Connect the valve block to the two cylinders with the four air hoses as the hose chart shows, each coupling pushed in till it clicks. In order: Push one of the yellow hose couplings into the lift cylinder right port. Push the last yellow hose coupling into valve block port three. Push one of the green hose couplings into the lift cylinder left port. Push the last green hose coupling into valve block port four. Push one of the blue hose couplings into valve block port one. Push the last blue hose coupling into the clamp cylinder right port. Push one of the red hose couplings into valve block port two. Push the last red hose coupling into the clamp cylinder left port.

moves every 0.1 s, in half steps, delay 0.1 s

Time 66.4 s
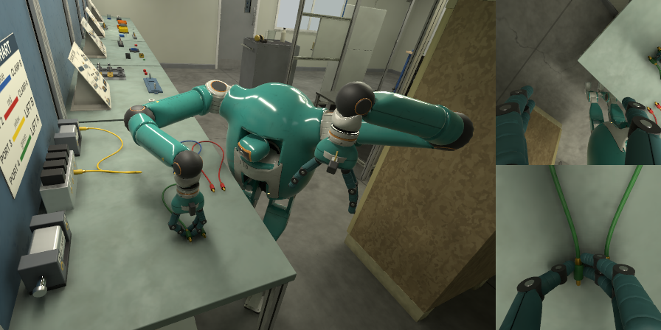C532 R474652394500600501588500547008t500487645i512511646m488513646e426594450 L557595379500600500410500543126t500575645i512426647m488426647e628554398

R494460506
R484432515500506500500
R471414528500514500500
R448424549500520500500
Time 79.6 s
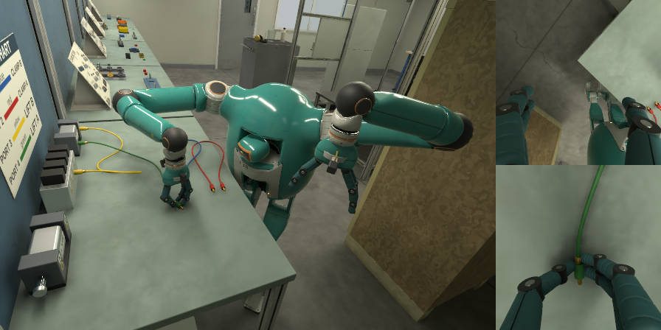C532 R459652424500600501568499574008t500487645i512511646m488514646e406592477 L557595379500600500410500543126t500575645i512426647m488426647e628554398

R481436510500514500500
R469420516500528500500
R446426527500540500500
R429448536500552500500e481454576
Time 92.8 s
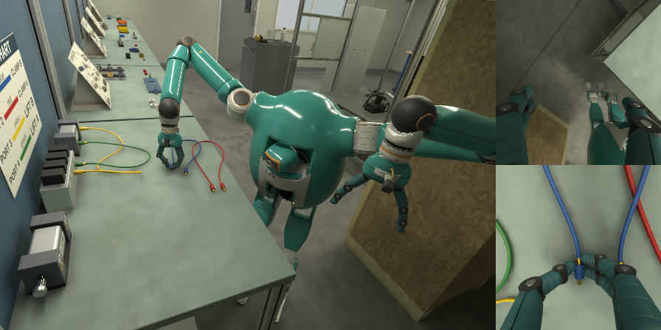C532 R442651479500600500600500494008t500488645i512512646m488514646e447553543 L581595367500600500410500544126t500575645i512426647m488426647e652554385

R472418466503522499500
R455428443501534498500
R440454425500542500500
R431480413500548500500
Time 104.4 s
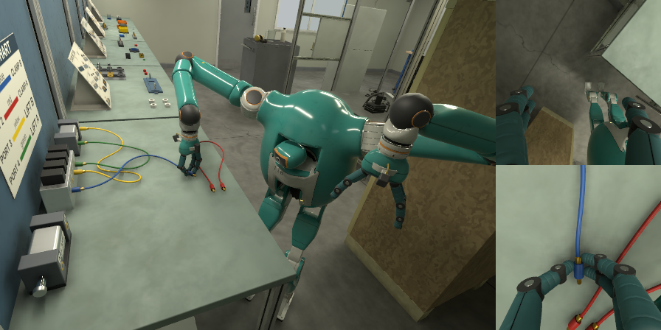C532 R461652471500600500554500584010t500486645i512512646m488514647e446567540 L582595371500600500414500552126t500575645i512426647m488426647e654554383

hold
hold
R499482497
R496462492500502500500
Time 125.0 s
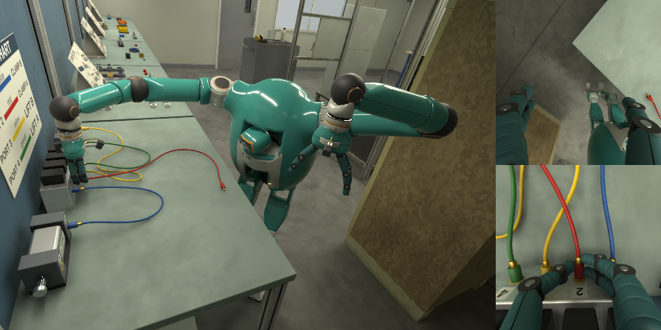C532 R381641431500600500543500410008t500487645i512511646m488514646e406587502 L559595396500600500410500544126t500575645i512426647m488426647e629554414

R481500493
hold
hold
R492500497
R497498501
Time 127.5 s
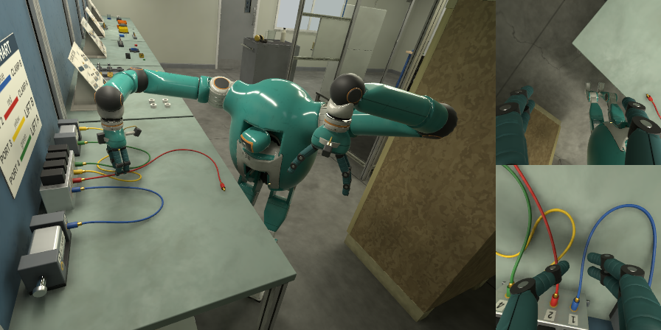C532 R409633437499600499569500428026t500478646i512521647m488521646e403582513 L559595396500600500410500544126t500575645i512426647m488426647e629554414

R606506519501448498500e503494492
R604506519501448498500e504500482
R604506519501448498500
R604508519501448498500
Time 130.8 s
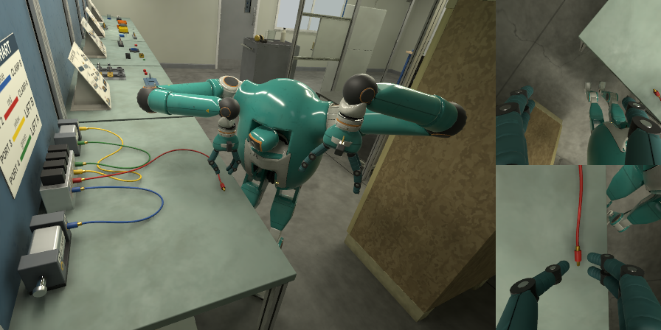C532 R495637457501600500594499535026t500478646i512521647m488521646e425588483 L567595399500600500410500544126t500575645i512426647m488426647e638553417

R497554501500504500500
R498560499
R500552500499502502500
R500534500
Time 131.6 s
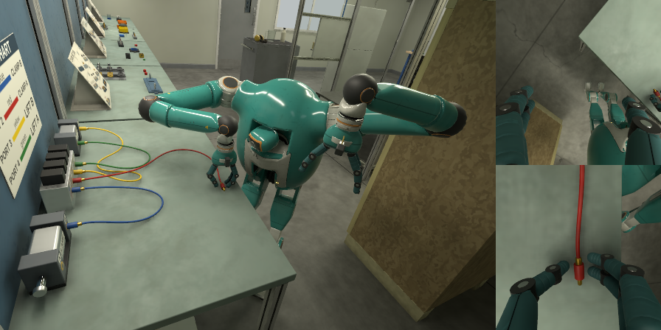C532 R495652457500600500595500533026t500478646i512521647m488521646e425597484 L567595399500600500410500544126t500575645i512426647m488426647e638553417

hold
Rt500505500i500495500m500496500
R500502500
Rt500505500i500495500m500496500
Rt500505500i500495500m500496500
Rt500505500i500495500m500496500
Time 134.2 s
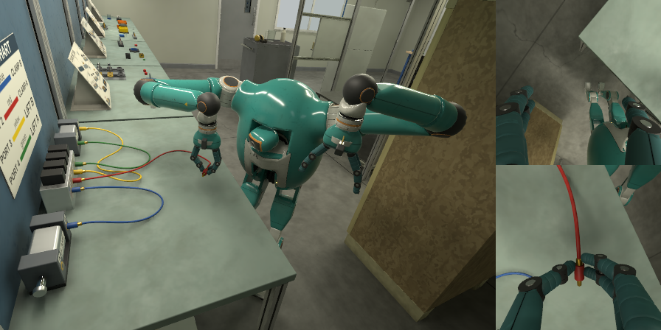C532 R480632448501600500599499488008t500488645i512512646m488514646e420585492 L567595399500600500410500544126t500575645i512426647m488426647e638553417

hold
B501500500
B507503502
B517510505
B530517508
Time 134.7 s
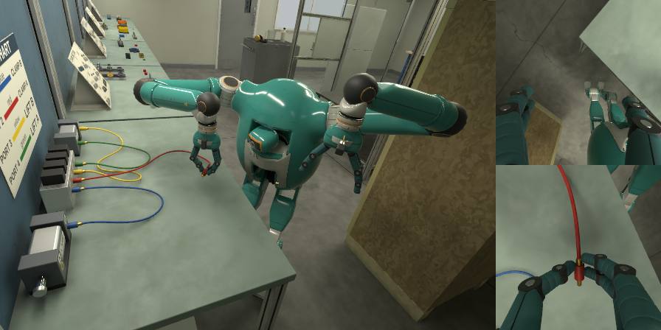C532 R479632447501600500599499488008t500488645i512512646m488514646e420585491 L567595398500600499410501544126t500575645i512426647m488426647e638553416

B541522510
B548527512
B552529513
B554530514
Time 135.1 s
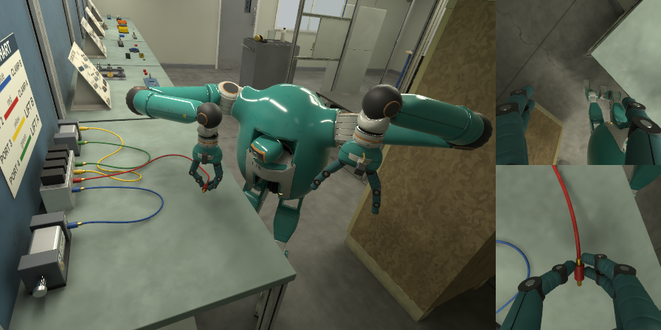C532 R483632423501600500600499492008t500488645i512512646m488514646e421585469 L572595377500600500409501541126t500575645i512426647m488426647e642553401

B551528514
B545525512
B537521509
B527515507
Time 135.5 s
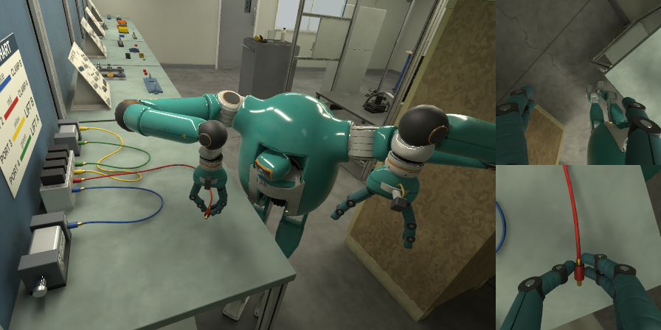C532 R488632398500600500600500495008t500488645i512512646m488514646e425585439 L579595355500600500407500537126t500575645i512426647m488426647e648553379

B514508504
hold
hold
hold
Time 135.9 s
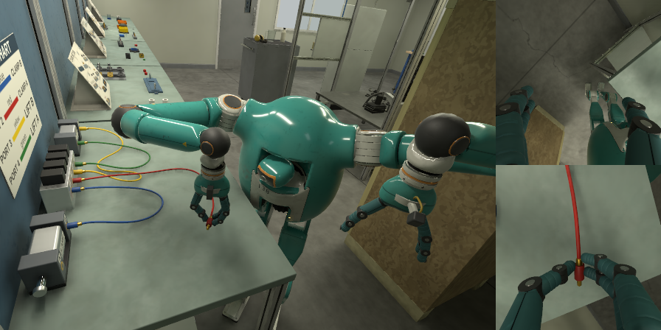C532 R490632389500600500600500496008t500488645i512512646m488514646e427585428 L581595347500600500407500536126t500575645i512426647m488426647e650553372

hold
hold
hold
hold
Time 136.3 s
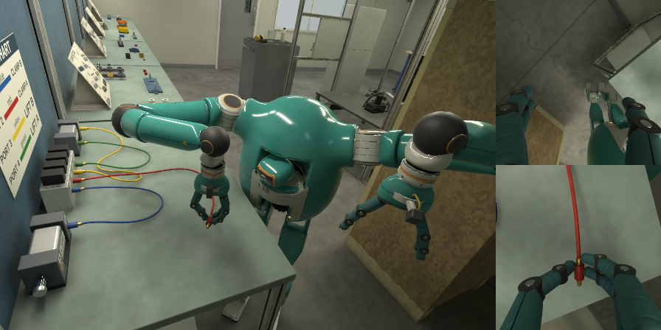C532 R490632390500600500600500496008t500488645i512512646m488514646e427585429 L581595348500600500407500536126t500575645i512426647m488426647e650553372

hold
hold
hold
R484502492500504500500
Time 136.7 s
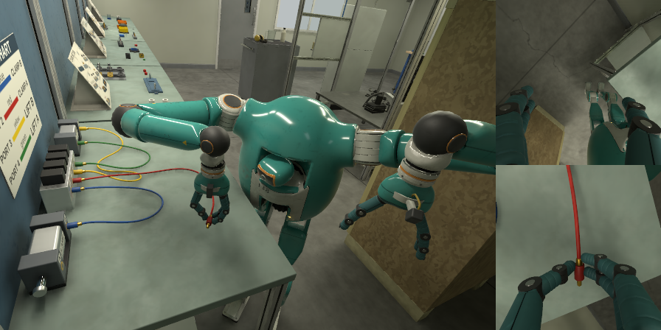C532 R490632390500600500600500496008t500488645i512512646m488514646e427585429 L581595348500600500407500536126t500575645i512426647m488426647e650553372

R464502483500510500500
R440504472500522500500
R424506462500532500500
R414508456500540500500
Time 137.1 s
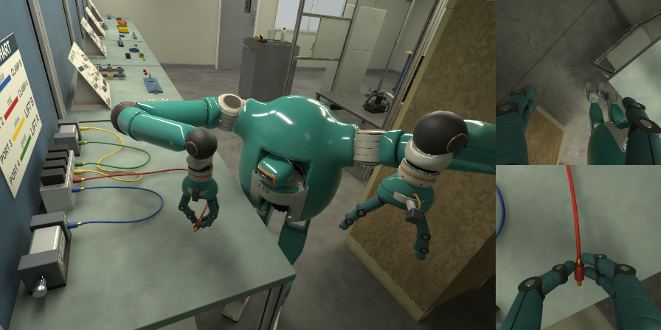C532 R483632386501600500599499488008t500488645i512512646m488514646e424585432 L581595348500600500407500536126t500575645i512426647m488426647e650553372

R410506455500544500500
R411504457500548500500
R412506460499550502500
R413506458499552502500
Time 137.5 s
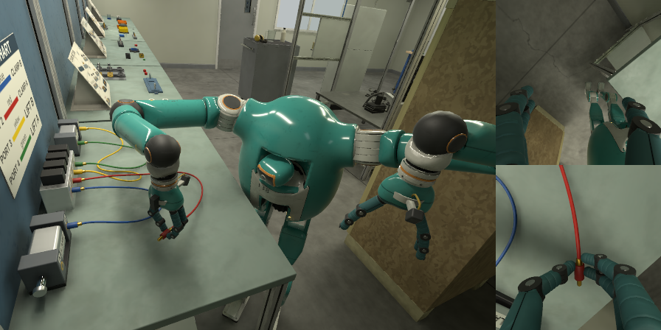C532 R464634376501600501590499457008t500488645i512512646m488514646e422585437 L581595348500600500407500536126t500575645i512426647m488426647e650553372

R415506459499552502500
R413508458500550500500t500516492m500487495
R411510457500546500500t500519491i500485494m500485494
R411512457499542502500t500516492i500487494m500487495
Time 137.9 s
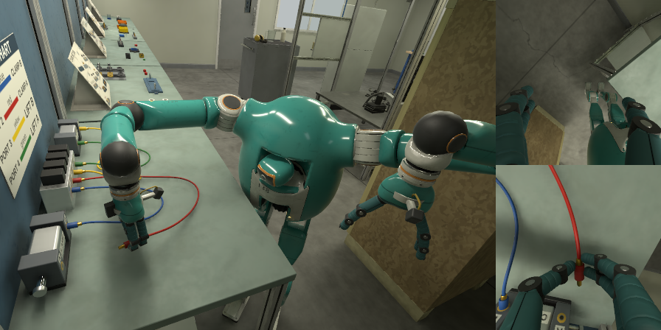C532 R443635366501600501564499424008t500488645i512512646m488514646e422586437 L581595348500600500407500536126t500575645i512426647m488426647e650553372

R414514460499536502500t500518491i500485494m500485494e511500474
R428518465499524502500t500521490i500484493m500483494e513500477
R440520472499512502500t500522489i500483492m500483493
R459518479497504501500
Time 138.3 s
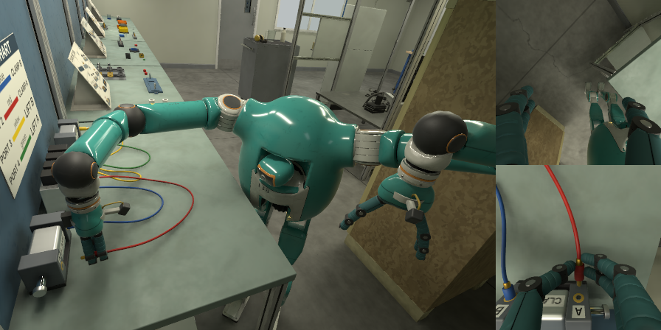C532 R426639358501600501545500411008t500488645i512512646m488514646e424587433 L581595348500600500407500536126t500575645i512426647m488426647e650553372

R473514486t500519490i500485493m500484493
R488508493499500502500t500517492i500486495m500486495
R496502499t500515493i500488495m500488495
R500500500
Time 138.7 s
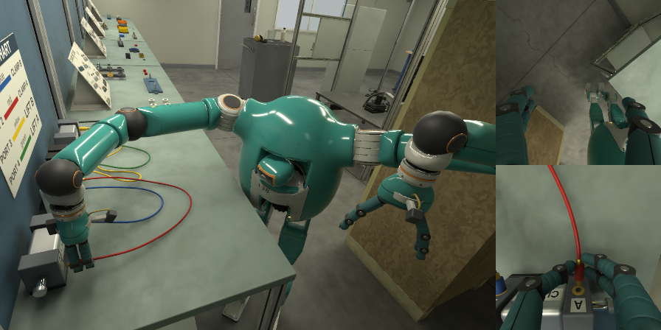C532 R421642355501600500544500410008t500488645i512512646m488514646e426588430 L581595348500600500407500536126t500575645i512426647m488426647e650553372

hold
R500500500
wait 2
R494500500501498498500
R490498498501496498500
R488498498
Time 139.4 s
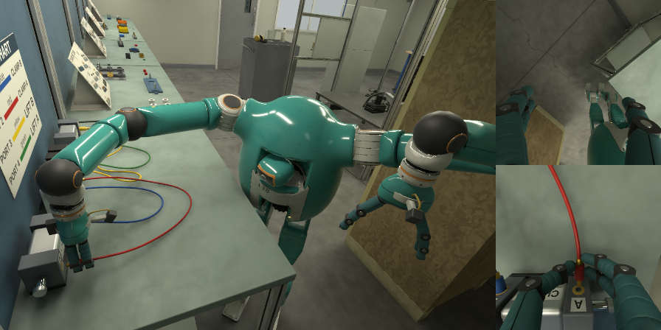C532 R420642355501600500545500411008t500488645i512512646m488514646e426588430 L581595348500600500407500536126t500575645i512426647m488426647e650553372

R491500497
R491500495
R493500495
hold
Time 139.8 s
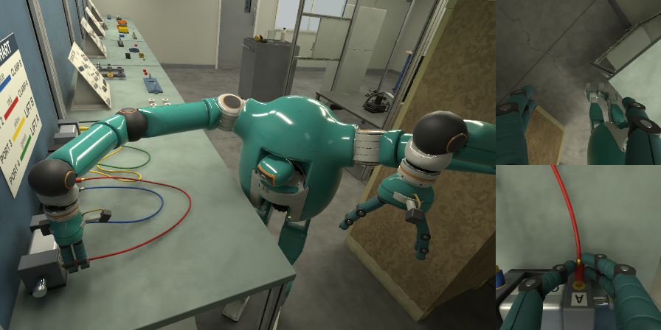C532 R418642355501600500546500411008t500488645i512512646m488514646e427588428 L581595348500600500407500536126t500575645i512426647m488426647e650553372

hold
hold
R492500497
R489498496
R487498495t500516492i500487494m500487495
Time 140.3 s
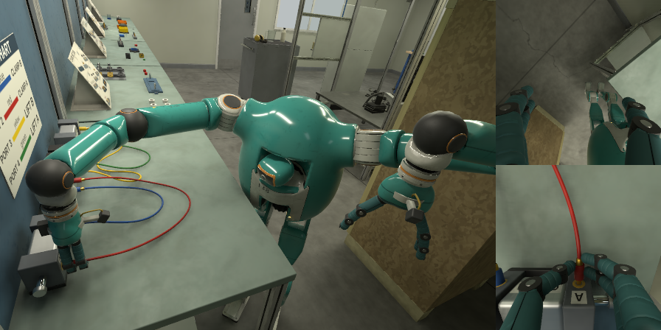C532 R418641354501600500546500411008t500488645i512512646m488514646e427588428 L581595348500600500407500536126t500575645i512426647m488426647e650553372

R485500495t500519491i500485494m500485494
R484500492t500521490i500483493m500483493
R484500492t500522488i500482492
R483500494
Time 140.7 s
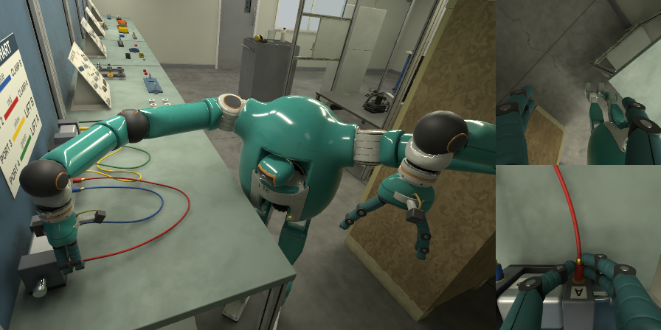C532 R416641353502600501546500411008t500488645i512512646m488514646e428588426 L581595348500600500407500536126t500575645i512426647m488426647e650553372

hold
hold
hold
R494500498
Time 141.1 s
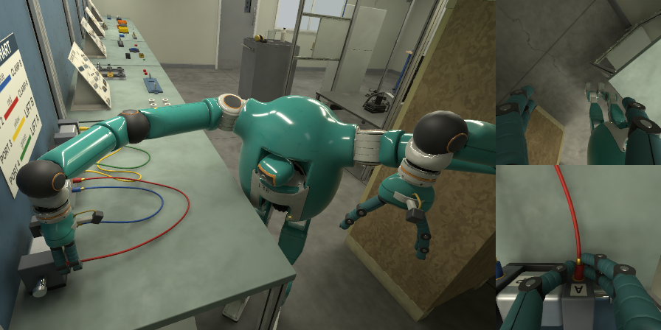C532 R415641353502600501546500411008t500488645i512512646m488514646e429588426 L581595348500600500407500536126t500575645i512426647m488426647e650553372

R498500499
R502500501
R504500501
R504500501
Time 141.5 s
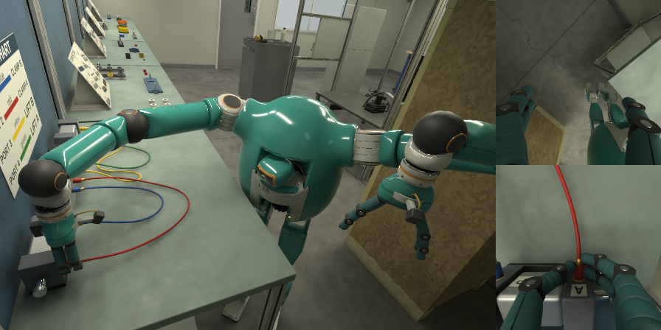C532 R415641353501600500546500411008t500488645i512512646m488514646e428588426 L581595348500600500407500536126t500575645i512426647m488426647e650553372

Rt500516492i500487494m500487494
Rt500517492i500486494m500486494
Rt500520490i500484493m500484493
hold
R502500501t500514493i500489495m500489495
Rt500500498i500500498m500499498
Rt500491500i500508500m500506500
R502498501t500490501i500509501m500507501
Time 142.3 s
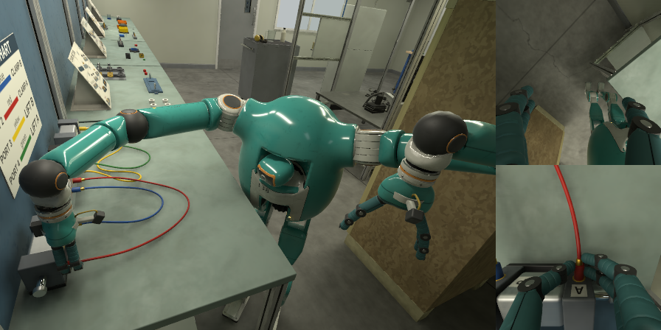C532 R415641353501600500546500411009t500487645i512512646m488514646e428588427 L581595348500600500407500536126t500575645i512426647m488426647e650553372

R504482501t500490501i500509501m500507501
R509464505t500496501i500504501m500504501
R529444513m500501500
R551434523t500501500
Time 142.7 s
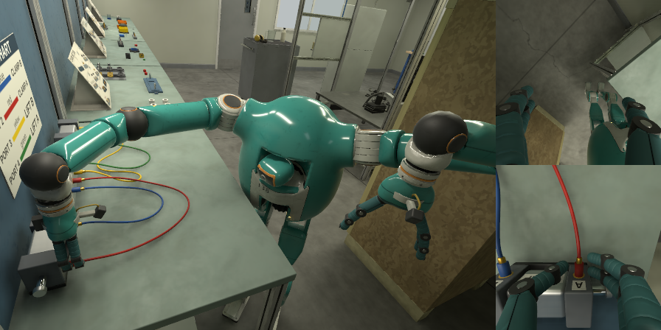C532 R416638354501600500546500411027t500477645i512521647m488521647e427586427 L581595348500600500407500536126t500575645i512426647m488426647e650553372

R572436530
R584448537501500498500e485474529
R590454539
R590456539
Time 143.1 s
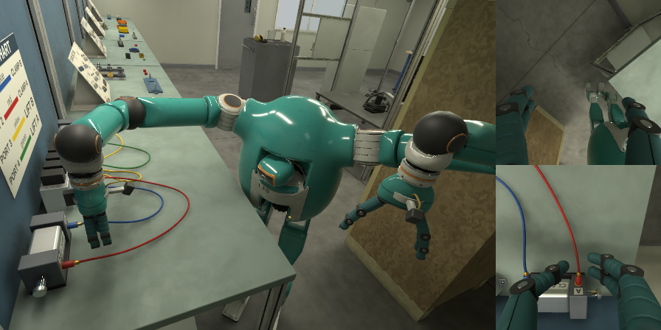C532 R433623361501600500546499411027t500478645i512521647m488521647e424581433 L581595348500600500407500536126t500575645i512426647m488426647e650553372

R581462534
R568466529
R549474522e501478503
R533484514e502470505
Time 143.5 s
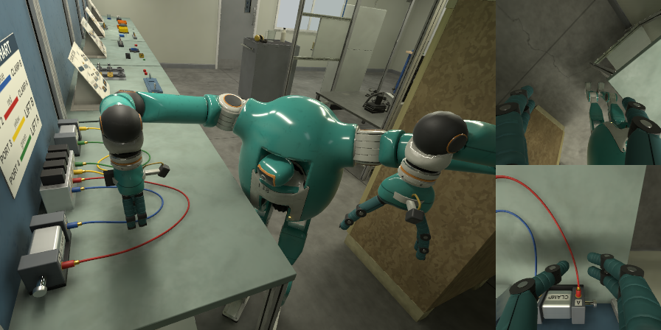C532 R449615368501600500546499411027t500478645i512521647m488521647e423577436 L581595348500600500407500536126t500575645i512426647m488426647e650553372

R517492506
hold
R500502500
hold
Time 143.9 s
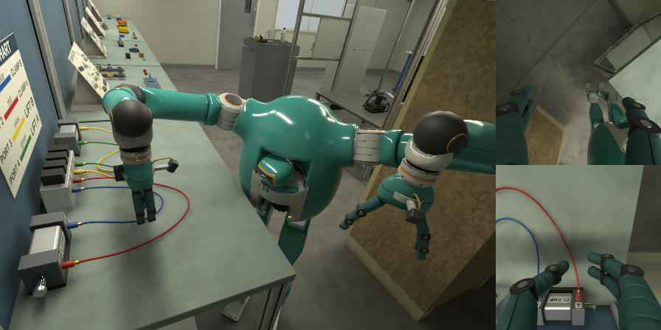C532 R452614370502600500546500411027t500478645i512521647m488521647e423573436 L581595348500600500407500536126t500575645i512426647m488426647e650553372

hold
hold
hold
hold
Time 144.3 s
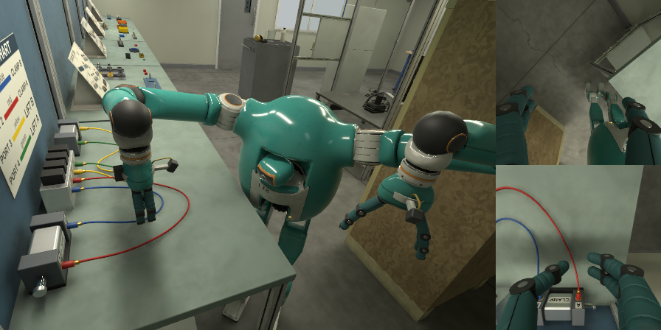C532 R452614370502600500546499411027t500478645i512521647m488521647e423574436 L581595348500600500407500536126t500575645i512426647m488426647e650553372

hold
hold
hold
hold
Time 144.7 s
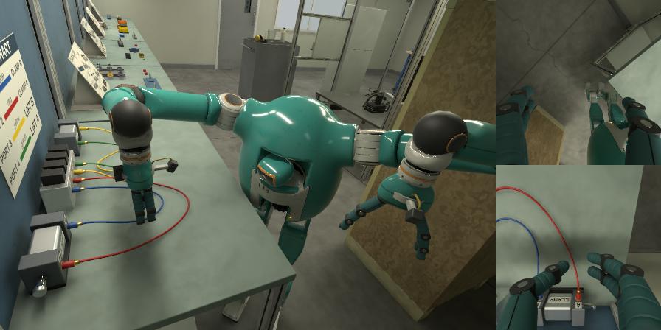C532 R452614370502600500546499411027t500478645i512521647m488521647e423574437 L581595348500600500407500536126t500575645i512426647m488426647e650553372

done
